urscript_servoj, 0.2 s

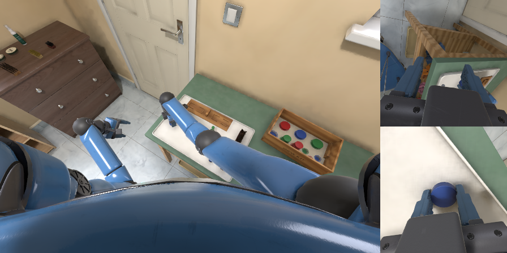R joints -37 39 44 0 -83 -80, 532 127 19, 0 0 -100, 89 45 0, 42. L joints 39 0 111 29 -102 35, 436 371 98, 39 -29 -87, 81 -34 48, 66. Torso joints 671. Base. Camera 94 2 817, 46 1 -89, 3 -100 0
servoj([-0.6492, 0.6805, 0.7729, -0.0019, -1.4555, -1.3894]) # right
rq_move(142) # right
servoj([0.6870, 0.0002, 1.9411, 0.5057, -1.7744, 0.6054]) # left
rq_move(77) # left
set_torso([0.671])
set_base([0.000, 0.000, 0.0000])

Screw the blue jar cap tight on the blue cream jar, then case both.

servoj([-0.6492, 0.6834, 0.7663, -0.0021, -1.4526, -1.3894]) # right
rq_move(170) # right
set_base([0.000, 0.000, -0.0002])
